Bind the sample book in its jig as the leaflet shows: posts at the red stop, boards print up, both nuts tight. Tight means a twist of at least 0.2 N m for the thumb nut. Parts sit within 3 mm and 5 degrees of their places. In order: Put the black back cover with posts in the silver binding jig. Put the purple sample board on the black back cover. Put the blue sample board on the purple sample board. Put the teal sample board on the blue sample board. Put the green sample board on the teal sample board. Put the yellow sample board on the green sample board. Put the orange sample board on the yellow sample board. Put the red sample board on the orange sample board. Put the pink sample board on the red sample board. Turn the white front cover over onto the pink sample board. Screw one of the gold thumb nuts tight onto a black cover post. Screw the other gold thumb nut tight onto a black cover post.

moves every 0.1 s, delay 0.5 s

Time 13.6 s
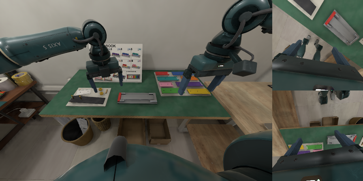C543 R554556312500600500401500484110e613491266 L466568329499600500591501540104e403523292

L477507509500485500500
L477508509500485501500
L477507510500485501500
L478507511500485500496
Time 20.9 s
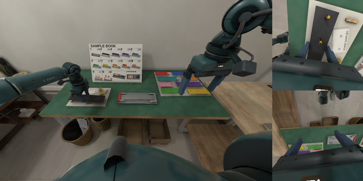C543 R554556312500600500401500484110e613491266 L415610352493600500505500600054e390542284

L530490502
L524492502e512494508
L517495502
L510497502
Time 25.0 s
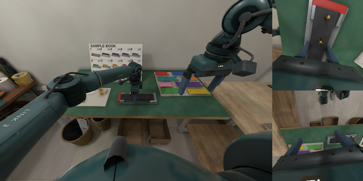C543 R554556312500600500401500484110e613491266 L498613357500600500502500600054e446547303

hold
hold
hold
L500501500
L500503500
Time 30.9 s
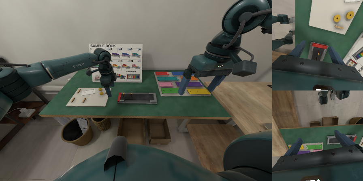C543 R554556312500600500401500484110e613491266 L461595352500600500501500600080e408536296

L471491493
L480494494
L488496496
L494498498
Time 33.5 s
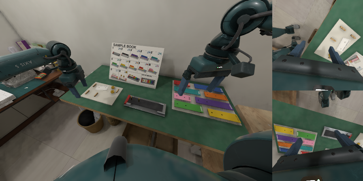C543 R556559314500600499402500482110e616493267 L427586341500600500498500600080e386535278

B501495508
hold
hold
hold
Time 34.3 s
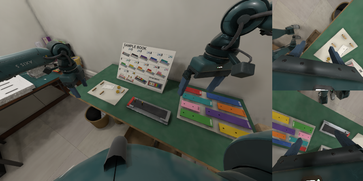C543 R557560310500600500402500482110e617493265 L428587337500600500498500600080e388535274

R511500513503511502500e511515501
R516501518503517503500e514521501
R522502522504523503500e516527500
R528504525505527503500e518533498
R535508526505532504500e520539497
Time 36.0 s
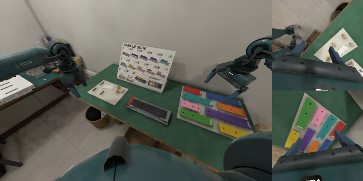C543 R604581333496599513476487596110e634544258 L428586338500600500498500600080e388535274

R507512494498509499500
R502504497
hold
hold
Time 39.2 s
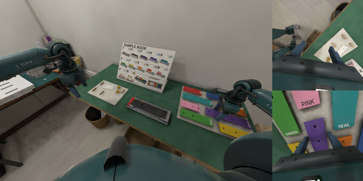C543 R621619324499600500543500590066e632565249 L428587337500600500498500600080e388535274

hold
hold
hold
R500496500
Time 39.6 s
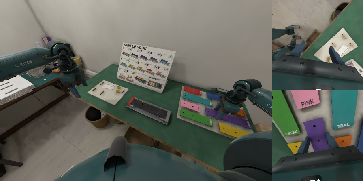C543 R622619324500600500543500590054e632565249 L428587338500600500498500600080e388535274

R499491500
R497485500
R493480501
R482475503
R472472506
R465475509
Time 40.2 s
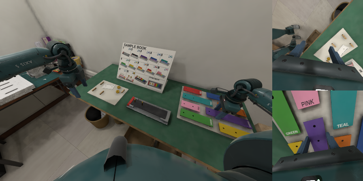C543 R621618324500600500543500590054e632565249 L428587337500600500498500600080e388535274

R464481510e503467522
R469490508e500478519
R475497506
R477500506
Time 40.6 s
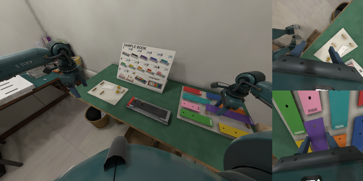C543 R616608325500600500543500590054e633562251 L428587337500600500498500600080e388535274

R473500507
R465499508500501500500
R458498509e483520529
R456499511e484508531
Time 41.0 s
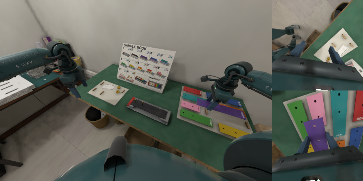C543 R602602328500600500543500590054e634550260 L428587337500600500498500600080e388535274

R457501511e484504531
R458501511e483502530
R458500510e482498530
R457501511e480496530
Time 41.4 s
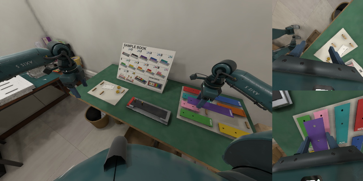C543 R588601331500600500544500590054e628562268 L428587337500600500498500600080e388535274

R457502511501501501500e477497530
R457500512e475497529
R458498511e473494529
R457499509500500500500
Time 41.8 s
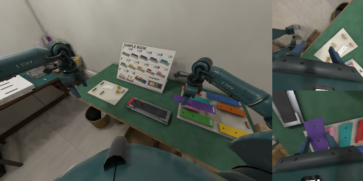C543 R569601336500600500544500590054e620564282 L428587337500600500498500600080e388535274

R456501508e467500525
R457502509e468494523
R460502508
R466506504
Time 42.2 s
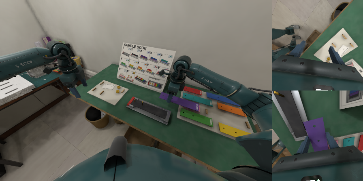C543 R550601340500600500545500589054e610563295 L428586337500600500498500600080e388535274

R473508501
R481506500
R489503500500501500500
R495501500
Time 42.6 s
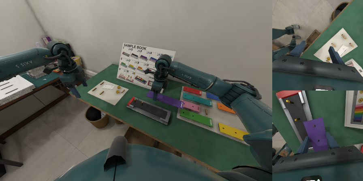C543 R531602344500600500545500589054e596561306 L428587337500600500498500600080e388535274

hold
hold
R496500498
R491500496
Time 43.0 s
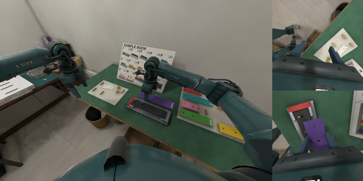C543 R520605345500600500545500589054e586563311 L428587337500600500498500600080e388535274

R486500494
R483500492
R483502492500501500500
R487503494
R491503495
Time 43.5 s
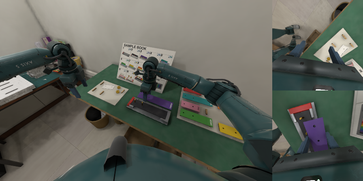C543 R519605344500600500546500589054e585563311 L428587337500600500498500600080e388535274

R494502496
R496502498
R497502499
hold
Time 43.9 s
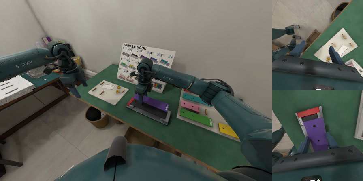C543 R512605341500600500546500589054e580564313 L428587337500600500498500600080e388535274

hold
hold
R500501500
R500502500
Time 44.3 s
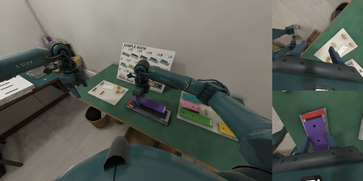C543 R509606339500600500546500589054e577565313 L428587337500600500498500600080e388535274

R500503500
R500504500
R500505500
R500505500
R500505500
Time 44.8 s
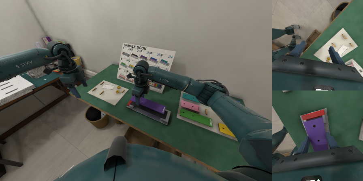C543 R508607339500600500546500589054e577565313 L428587337500600500498500600080e388535274

R500506500
R500507500
R500508501
hold
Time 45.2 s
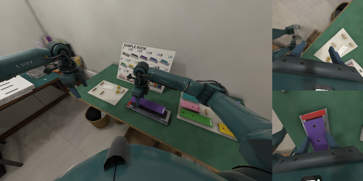C543 R508608339500600500546500589054e577566313 L428587337500600500498500600080e388535274

hold
hold
R501505501
R502503501
R502502501
R501502501
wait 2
R501501500
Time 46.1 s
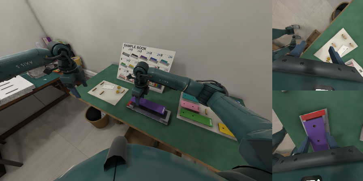C543 R508608340500600500546500589054e577566313 L428587338500600500498500600080e388535274

R501500500
hold
R500499500
hold
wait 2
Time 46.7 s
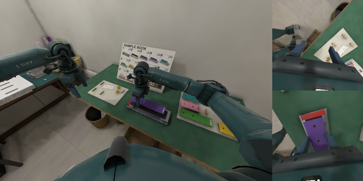C543 R509608340500600500546500589054e577566313 L428587338500600500498500600080e388535274

R500502500
R500503500
R500504499
R500505500
R501504500
R501502499
hold
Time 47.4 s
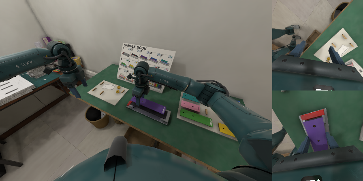C543 R509608340500600500546500589054e578566313 L428587337500600500498500600080e388535274

hold
hold
R500503500
R500506500
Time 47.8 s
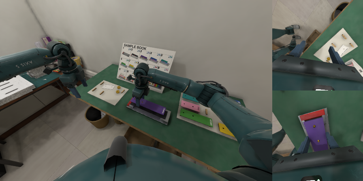C543 R509610339500600500546500589054e578566312 L428587337500600500498500600080e388535274

R501508501
R501510501
R500509500
R500507500500500500500
R500505500
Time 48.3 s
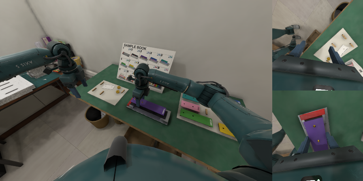C543 R509611339500600500546500589054e578567312 L428587337500600500498500600080e388535274

R500503500
hold
hold
hold
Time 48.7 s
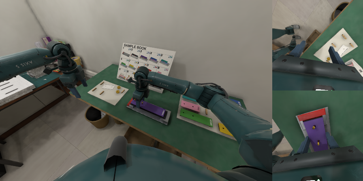C543 R509615339500600500546500589054e578568312 L428587337500600500498500600080e388535274

R500501500500500500514
R500501500500500500512
hold
hold
hold
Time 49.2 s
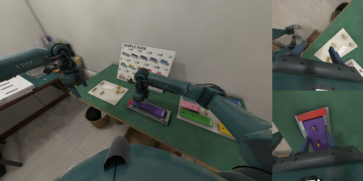C543 R509616339500600500546500589054e578569311 L428587337500600500498500600080e388535274

hold
R500495500
R500489500
R501482501
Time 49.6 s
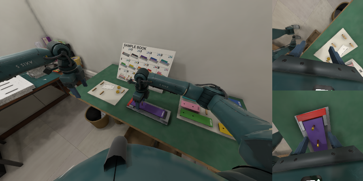C543 R509616339500600500546500589066e578569311 L428587337500600500498500600080e388535274

R503476501
R514474503
R527477504500499500500e524480499
R540485505e535479494
R547493505
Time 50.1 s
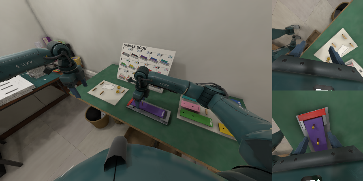C543 R509613339500600500546500589066e578568312 L428587337500600500498500600080e388535274

R548498505
R548499506
R547501506
R546501506
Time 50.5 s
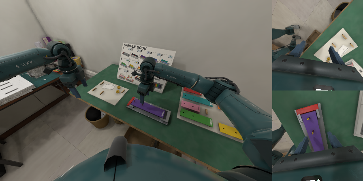C543 R518602341500600501545500589066e584561312 L428587337500600500498500600080e388535274

R547500506
R548499507500499500500
R549500508
R550501507
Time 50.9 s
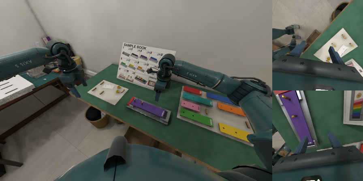C543 R536601343499600501545500589066e600557305 L428586337500600500498500600080e388535274

R549501506
R547500505
R549501505
R549502506
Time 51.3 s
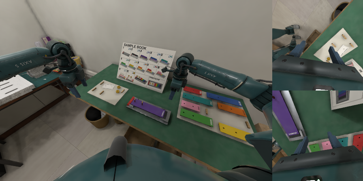C543 R557601346499600500545500590066e613554296 L428586337500600500498500600080e388535274

R549501506500499499500
R548499506
R547498508
R548498508
